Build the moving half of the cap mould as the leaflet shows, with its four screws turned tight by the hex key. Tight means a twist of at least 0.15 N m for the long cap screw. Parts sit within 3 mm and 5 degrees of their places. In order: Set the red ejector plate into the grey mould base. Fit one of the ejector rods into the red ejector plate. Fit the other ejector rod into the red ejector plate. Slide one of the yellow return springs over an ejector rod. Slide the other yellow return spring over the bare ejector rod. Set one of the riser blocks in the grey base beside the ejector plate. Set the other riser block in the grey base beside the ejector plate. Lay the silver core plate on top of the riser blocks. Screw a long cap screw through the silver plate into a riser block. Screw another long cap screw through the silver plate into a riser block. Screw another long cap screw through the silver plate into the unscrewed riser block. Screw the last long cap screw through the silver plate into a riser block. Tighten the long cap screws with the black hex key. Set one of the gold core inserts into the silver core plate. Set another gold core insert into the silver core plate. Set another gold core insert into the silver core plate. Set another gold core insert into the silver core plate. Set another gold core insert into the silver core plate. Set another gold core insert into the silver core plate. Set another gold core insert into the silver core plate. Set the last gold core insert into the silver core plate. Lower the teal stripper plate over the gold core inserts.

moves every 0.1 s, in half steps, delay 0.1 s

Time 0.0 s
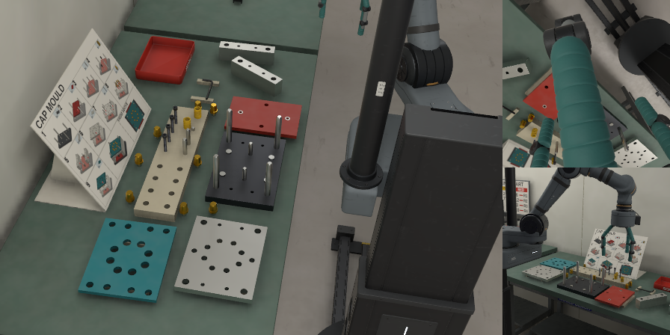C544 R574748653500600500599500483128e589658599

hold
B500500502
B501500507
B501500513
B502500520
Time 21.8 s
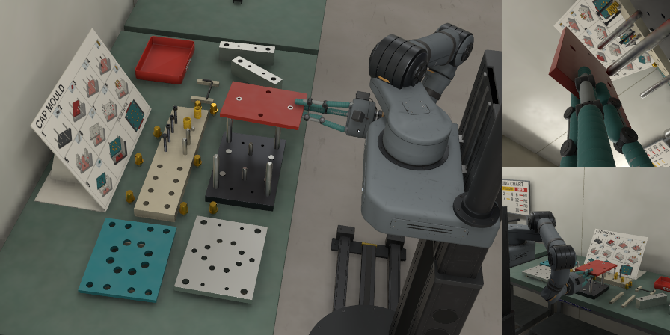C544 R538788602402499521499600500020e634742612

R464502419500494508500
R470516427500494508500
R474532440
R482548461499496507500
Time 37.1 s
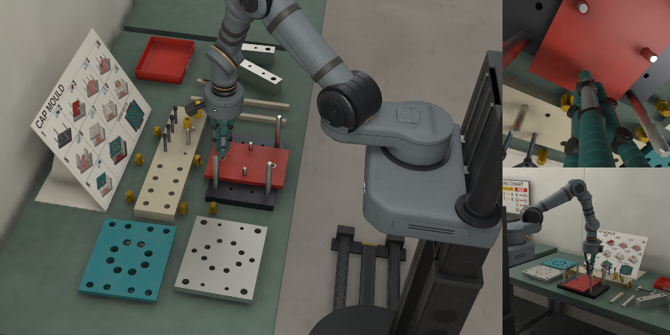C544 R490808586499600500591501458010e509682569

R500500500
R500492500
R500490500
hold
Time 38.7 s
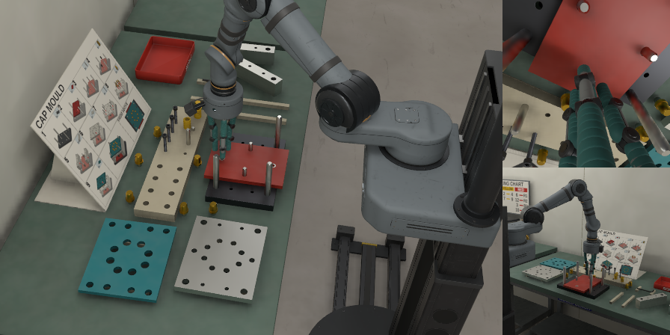C544 R490807586499600499591501458024e509681569

R499454501
R490438507500500500504
R467446524
R442466541
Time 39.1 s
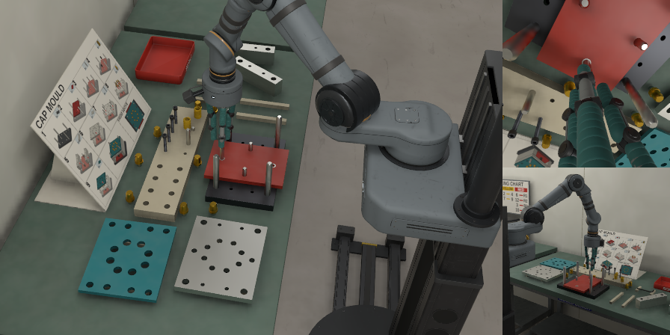C544 R487796588498600500591501458028e512675566

R425482553500500497500
R422490556
R429498551
R439506544
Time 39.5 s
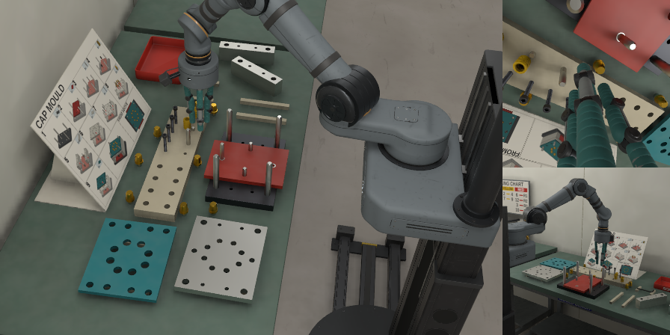C544 R471793600501600499591499458029e506683572

R461518527
R483524512
R496516502
hold
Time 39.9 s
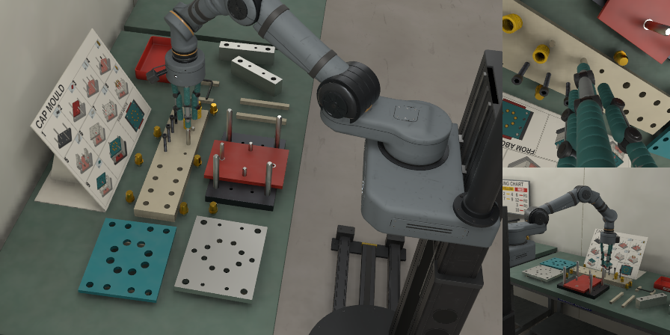C544 R466797604500600499591500459028e504690574

hold
hold
R499508501
R500518500503498500500
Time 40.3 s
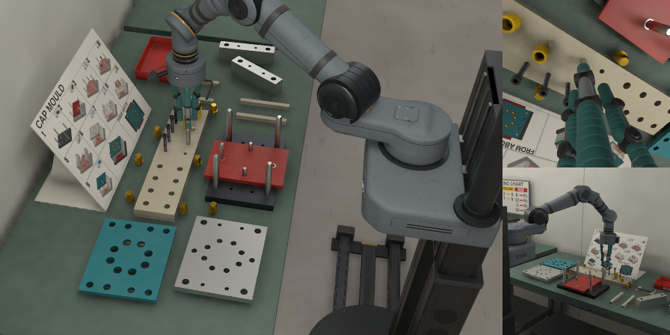C544 R466798604500600500591500458029e504690574

R500532500
R500540500
R500544500
R501542501
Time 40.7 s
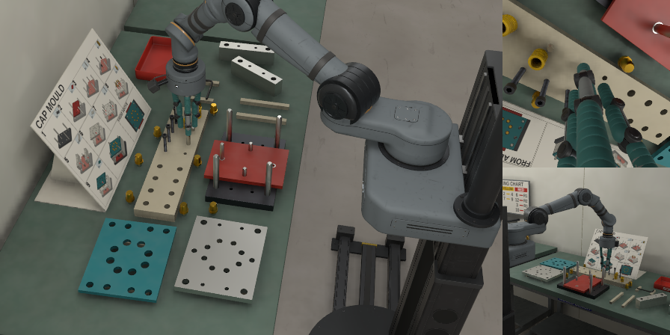C544 R466805604500600501591500459028e502695575

R500532500
R500522500
hold
R500504500
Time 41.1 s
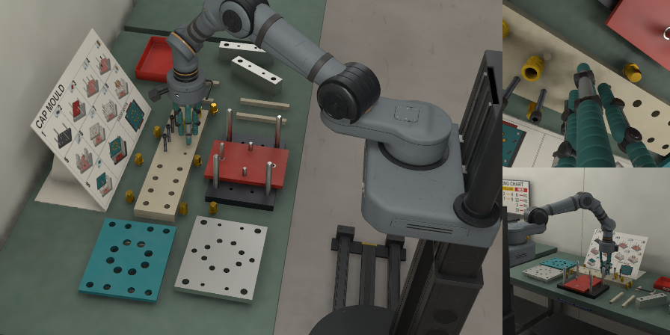C544 R466811604500600501591500459029e501699576

R500500500
R500500500500500500472
hold
hold
hold
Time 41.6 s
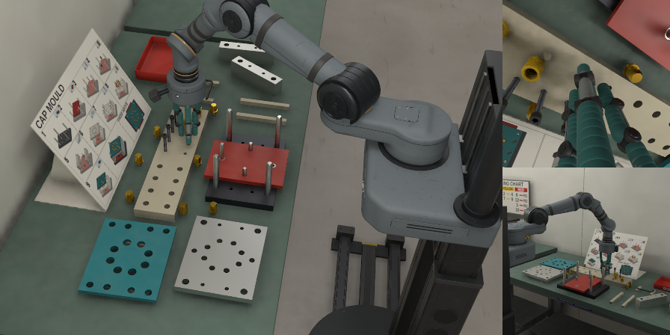C544 R466811604500600501591501459024e501699576

hold
hold
hold
hold
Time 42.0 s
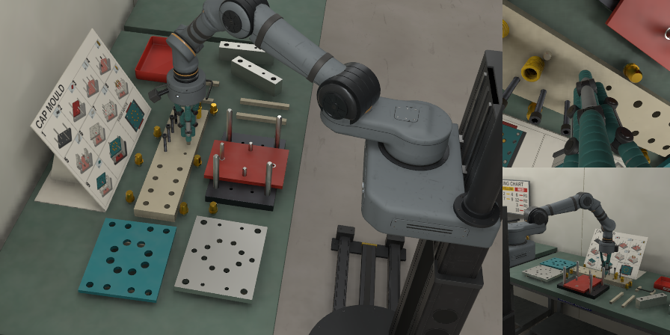C544 R466811604500600501591501459011e501699576

R500496500
R500484500
R501468499
R510446495
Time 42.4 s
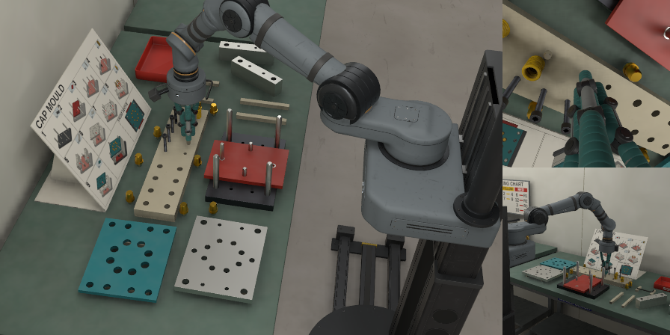C544 R466808604499600501591501459010e501696575

R525432491
R559448479
R588476465
R604494460
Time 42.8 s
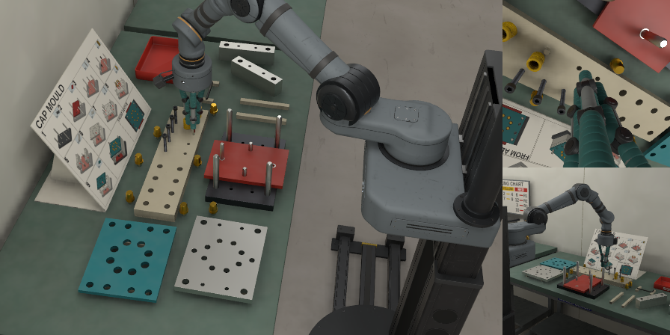C544 R475797600499600501591502459010e509681571

R606498460
R606500460
R606500460
R608500459
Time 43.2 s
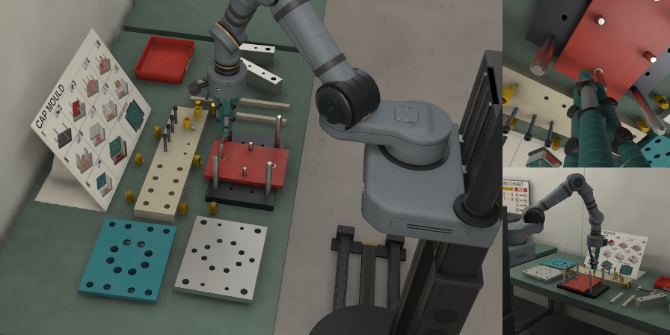C544 R497797591499600501591502459010e519671569

R605502459
R599506462
R587512467e536496509
R555522480
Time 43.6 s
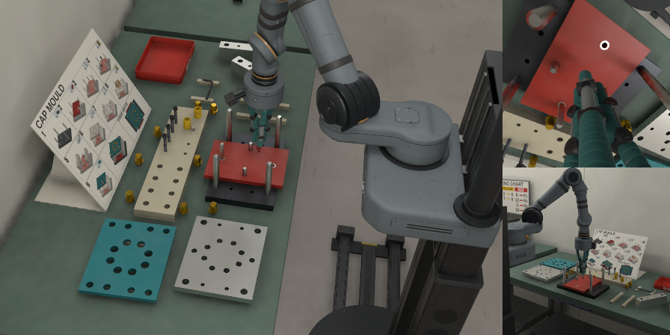C544 R519798583499600502591502459010e528667570

R524528489
R504518498e501518496
Re503510489
hold
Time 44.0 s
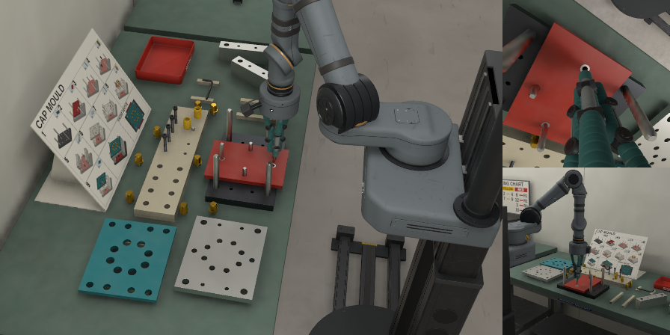C544 R524802581500600501591500459010e529671571

hold
R497508500499500501500
R496516499
R499520499500500503500
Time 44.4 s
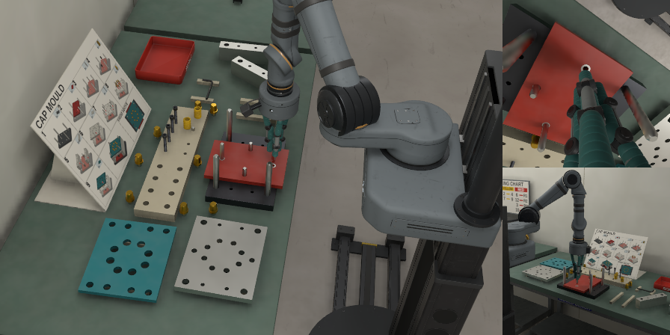C544 R524803580500600501591501459010e528672572

R501518499500500503500
R500518500
R501522499
R500530500
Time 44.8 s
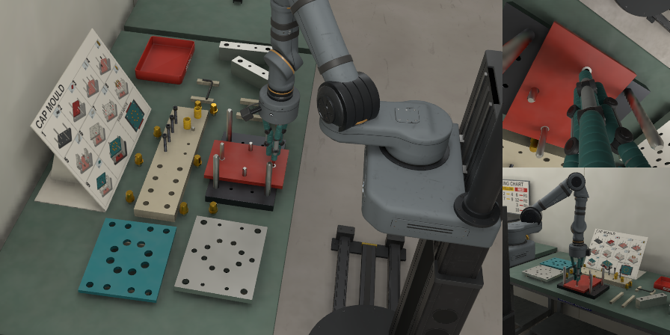C544 R524805580497600501591503459010e527673576

R499536501
R497538503
R499532501e520538444
R499530501e521536446
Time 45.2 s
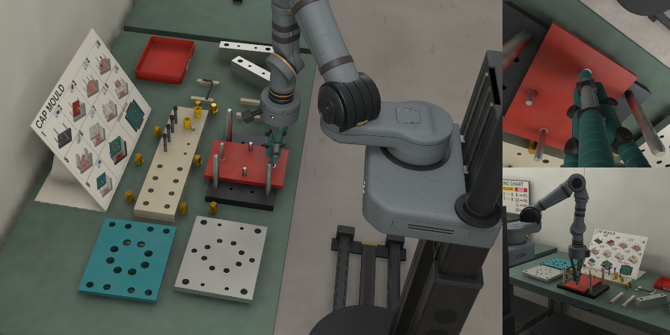C544 R524807580497600501591503459010e527675577

Re521536446
R499522501
R499514501
R499504501
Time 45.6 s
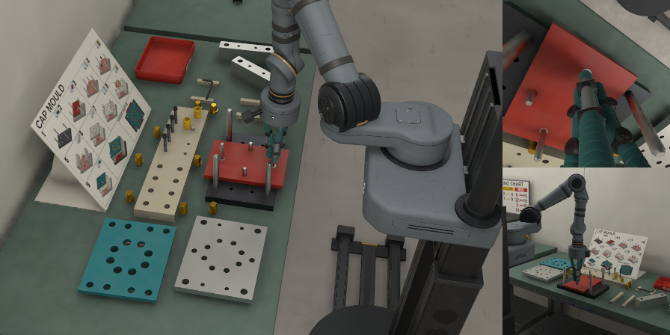C544 R524807580497600501591503460010e527675576

R499498501
R500496500e524504448
R500496500e526504450
hold
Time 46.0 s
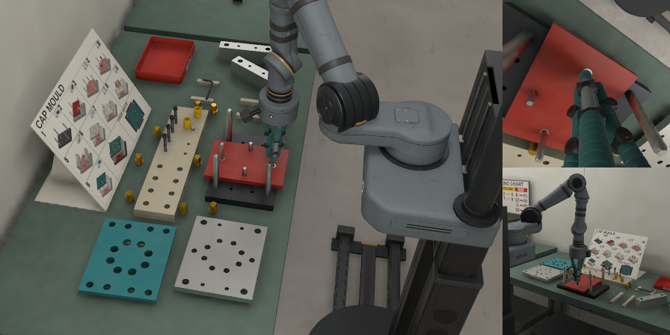C544 R524807580498600500591502459010e527675576

Re526504450
hold
hold
R500488500
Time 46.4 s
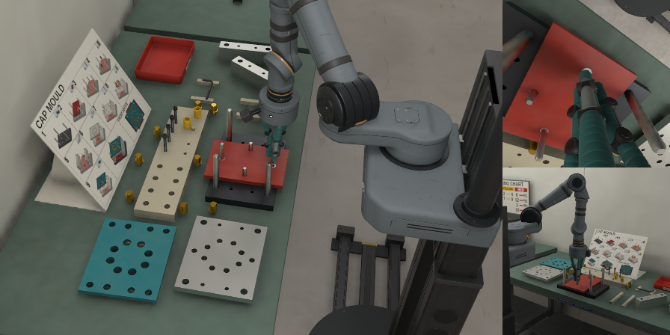C544 R524806580498600500591502459010e527674576

R500480500
R501486501
R501498501
R500510500
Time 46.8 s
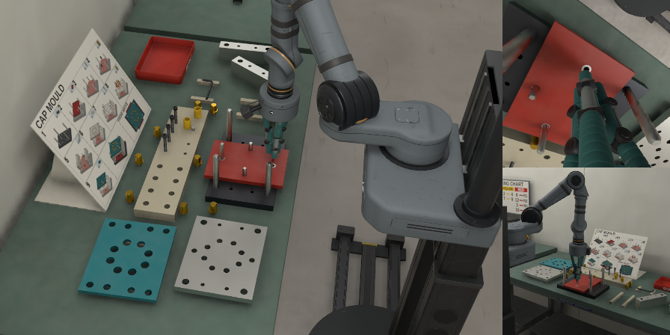C544 R524804580498600501591502459010e527672575

R501518499
R501522499
R499522499
R497520500
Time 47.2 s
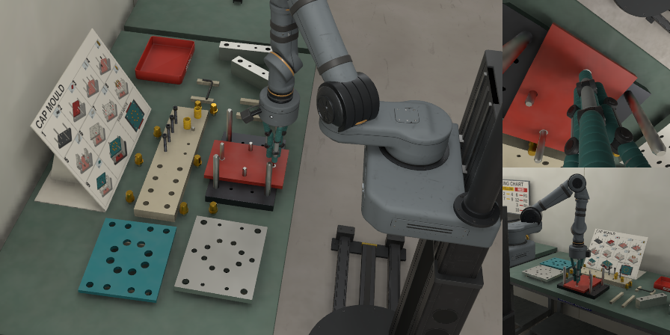C544 R524808580499600500591501459010e526676577

R497518500
R497516500
R497518500
hold
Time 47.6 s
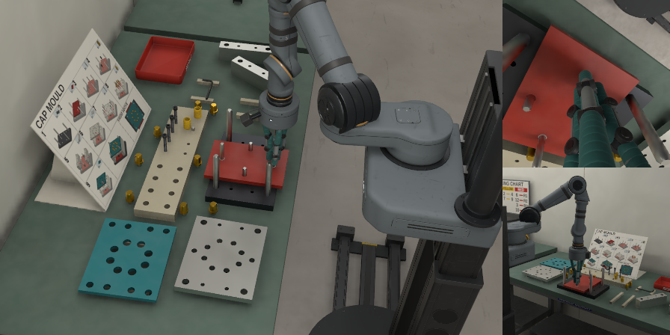C544 R524809580498600501591502459010e526678577

R496516502
R499506501
R499496501
R499486501
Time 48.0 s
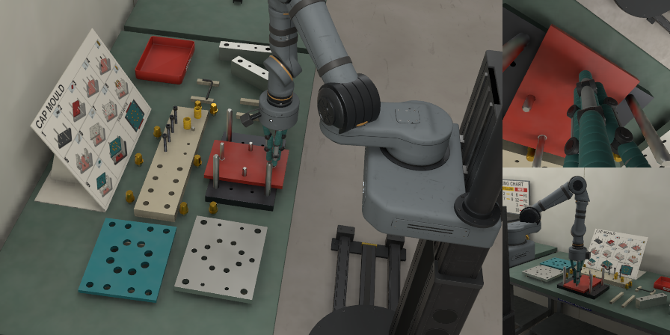C544 R524810580499600501591501459010e526678577

R499478501
R499482501
R501490501
hold
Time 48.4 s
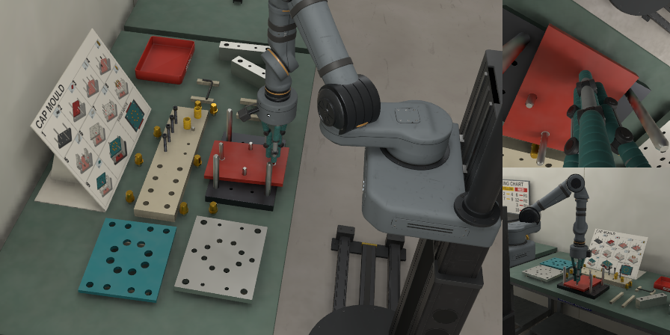C544 R524806580499600501591501459010e527674575

hold
hold
hold
R500490500
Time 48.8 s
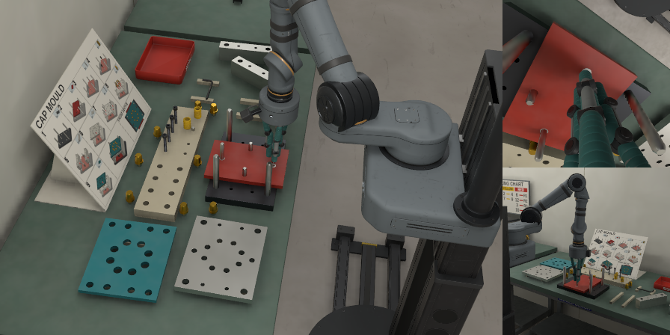C544 R524807580498600500591502459010e527674576

R499482501
R499484501
hold
R501504499
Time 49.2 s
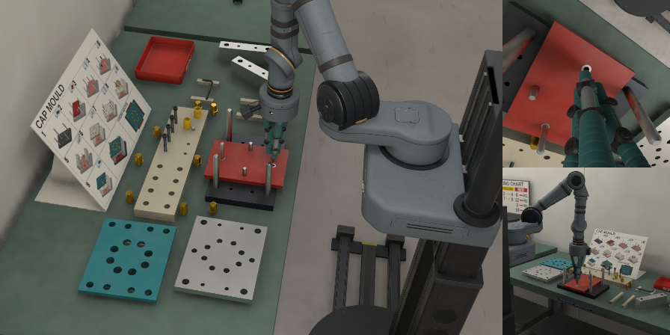C544 R524804580498600501591502459010e527672575

R501514499
R500520500
R499520501
R499518501
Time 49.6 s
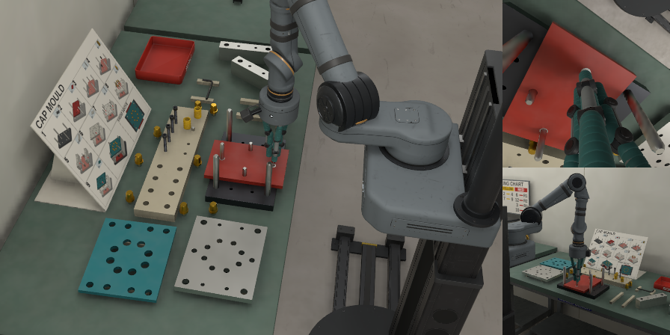C544 R524807580499600500591501459010e526675577

R499518501
R499518501
R499516501e497518503
R499520501e499518501
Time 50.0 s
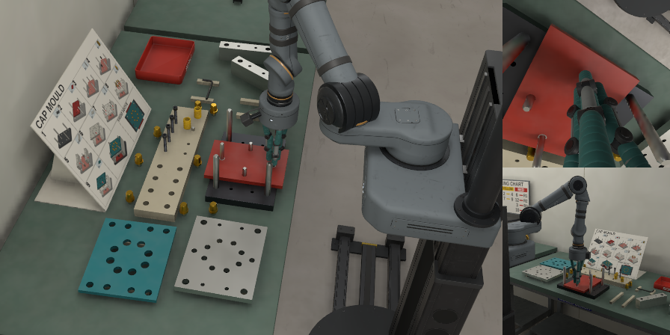C544 R524810580498600500591502459010e526677577

R497522500
hold
hold
R499516501
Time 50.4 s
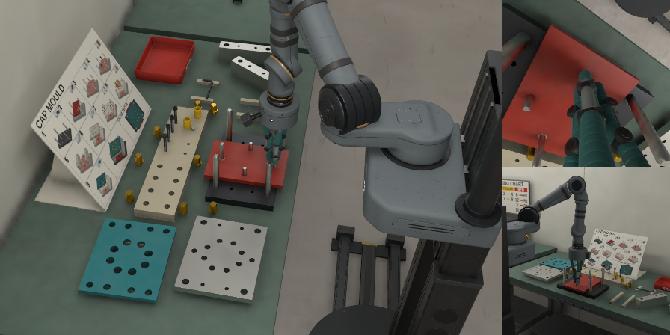C544 R524810580499600501591502459010e526678576

R499510501
R499500501
R499490501
R499482501
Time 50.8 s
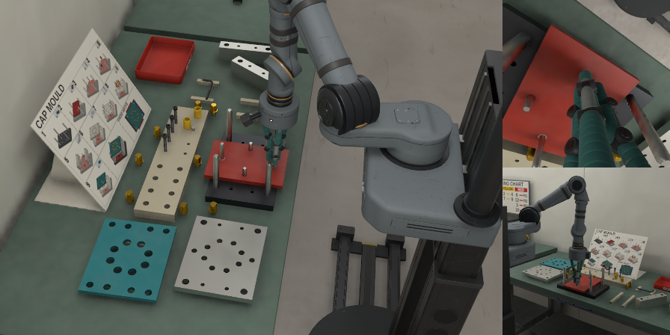C544 R524809580499600500591501459010e526677576

R499480501
hold
hold
hold
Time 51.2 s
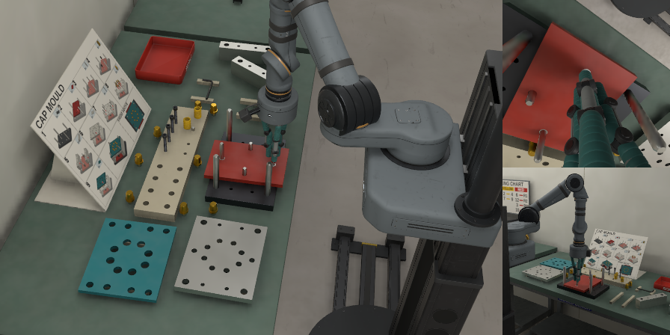C544 R524806580498600501591502459010e527674575

hold
hold
R501498499
R501496499
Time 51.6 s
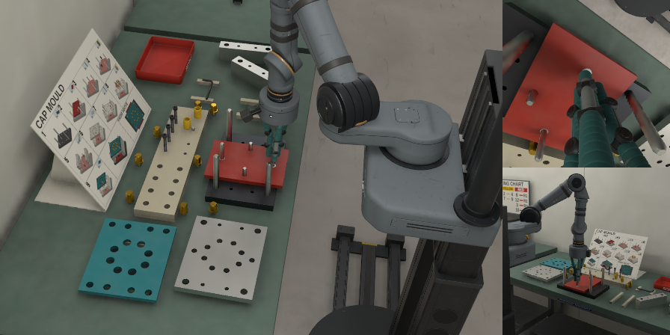C544 R524806580498600500591502459010e527674576

R500494500499500499500
R501496499497500497500
R501502499
R501508499
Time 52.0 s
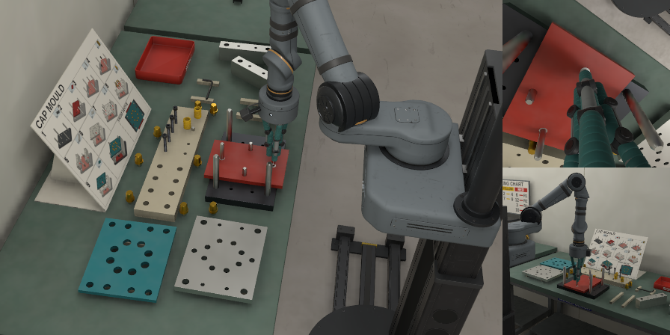C544 R524806580500600499591500459010e527674575

R500510500e504512490
R500510500
R500510500
R500512500
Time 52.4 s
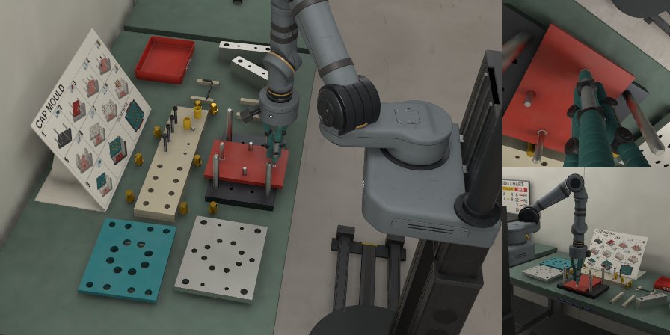C544 R524807580499600500591501459010e527675574

hold
hold
R500508500
R500504500
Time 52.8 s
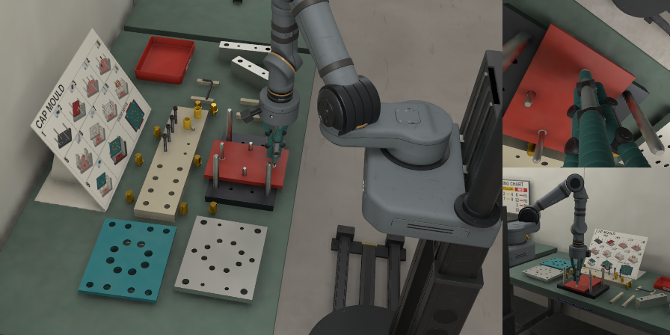C544 R524807580499600500591501459010e527675574

R499504501
R499502501
R499504501
R497506503
R497508503
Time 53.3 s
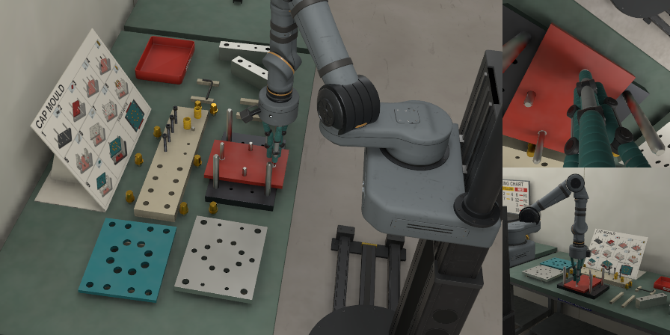C544 R524807580500600499591500459010e527675575

R497510503
R499512501
R497514503
hold
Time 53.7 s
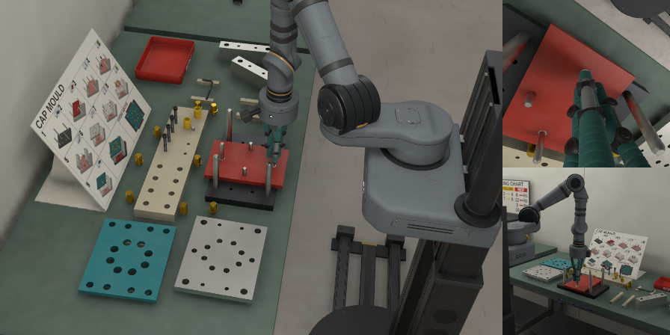C544 R524807580499600499591500459010e527675575

hold
R497510503
R497506503
R497500503
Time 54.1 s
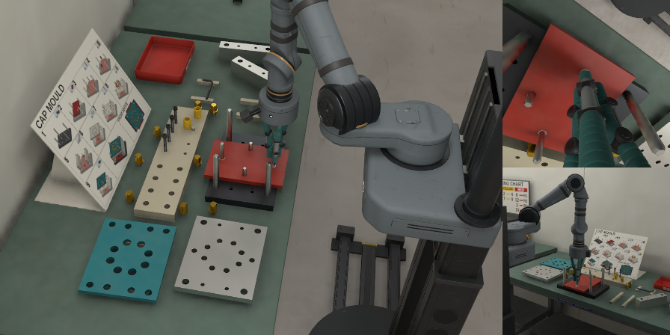C544 R524807580500600499591500459010e527675575

R497492503
R500490500
R501492499
R500500500
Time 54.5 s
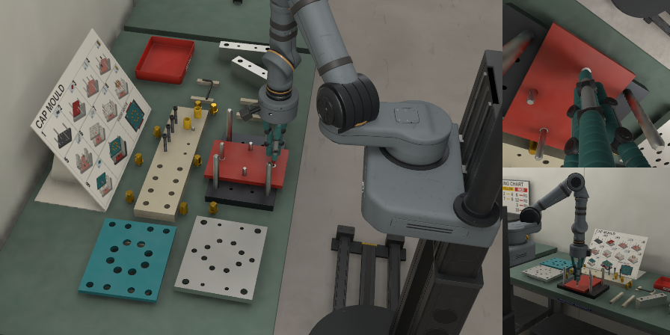C544 R524805580499600499591500459010e527673575

hold
R500504500
hold
hold
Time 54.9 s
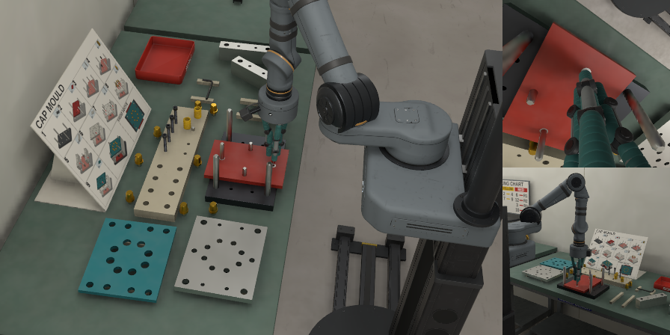C544 R524806580499600499591500459010e527674575

hold
hold
R500502500
R500504500
R500504500
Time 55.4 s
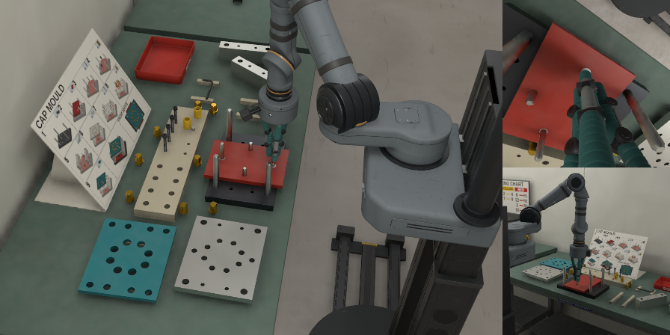C544 R524806580499600499591500459010e527674575

R499506499
R499506499
R500506500
R500504500
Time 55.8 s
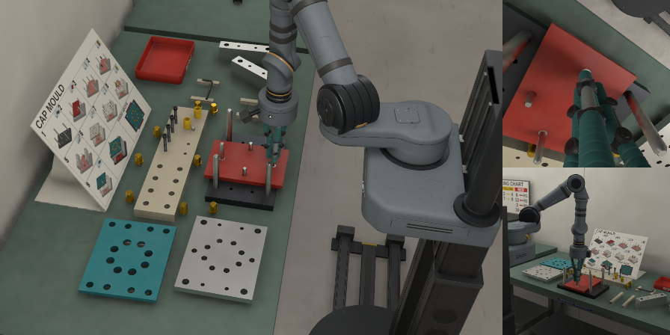C544 R524808580499600499591500459010e527676575

R500504500
hold
R500502500
hold
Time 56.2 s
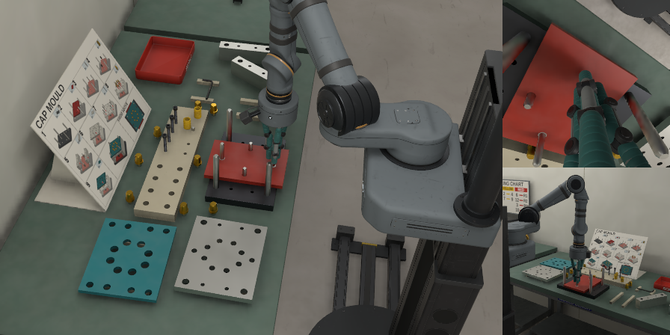C544 R524808580499600499591500459010e527676575

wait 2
R500506500
R500514500
R500518500
R500520500
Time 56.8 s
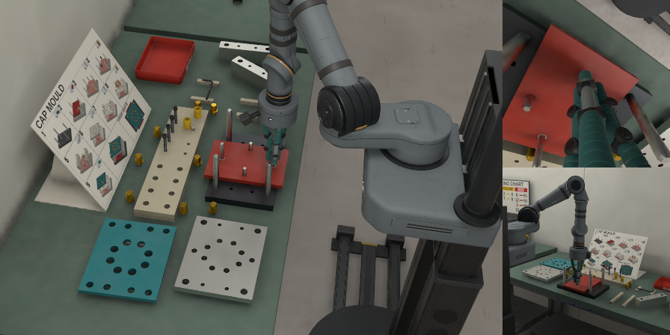C544 R524809580499600499591501459010e527678575

R499524499
R499526499
hold
hold
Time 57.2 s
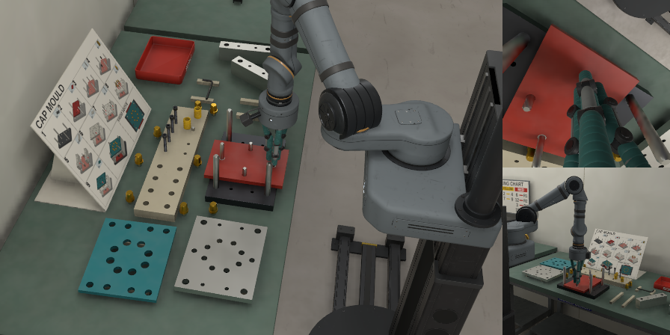C544 R524809580499600500591501459010e527678574

R499518499
R499510499
R499502499499500499500
R500494500
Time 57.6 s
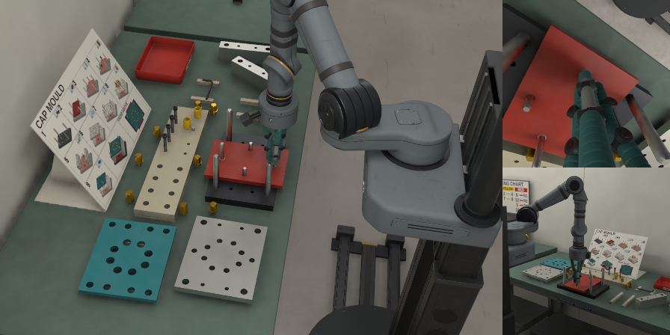C544 R524809580500600500591500459010e527678573

R500492500
hold
hold
hold
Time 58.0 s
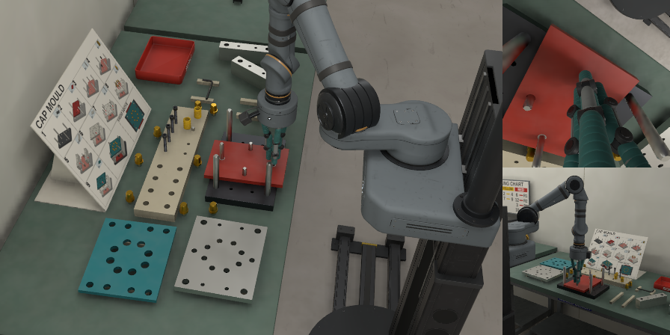C544 R524809580501600499591499459010e527677573

R500500500
R500504500
R499506499
R499506499500500500514
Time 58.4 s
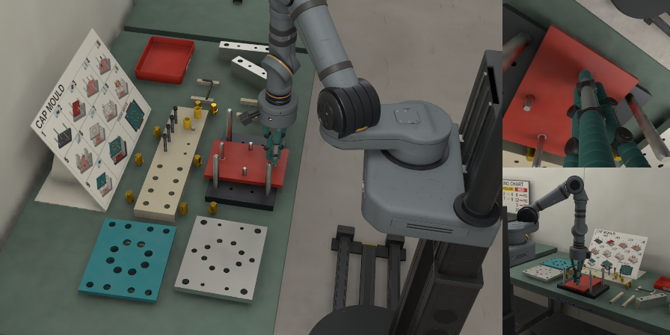C544 R524809580499600500591500459010e527678574

hold
hold
hold
R503498500
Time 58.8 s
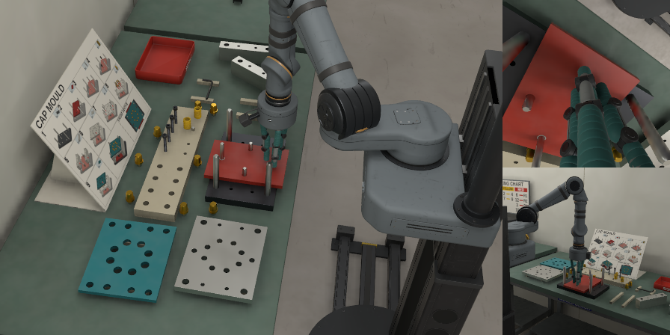C544 R524810580500600500591500459024e527678574

R503488500
R500476500
R499462501
R497454503
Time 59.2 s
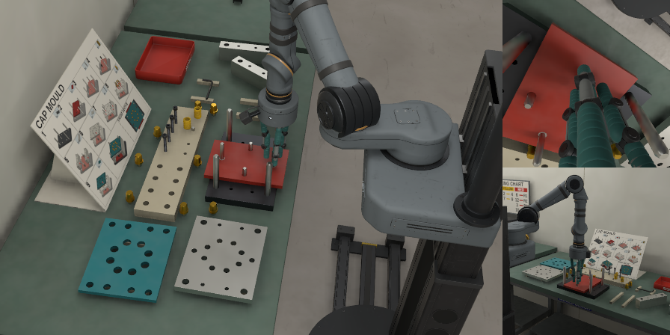C544 R524806580500600500591500459024e527673573

R497452503
R499460504499502499500
R494470503499504499500
R489476503499506501500
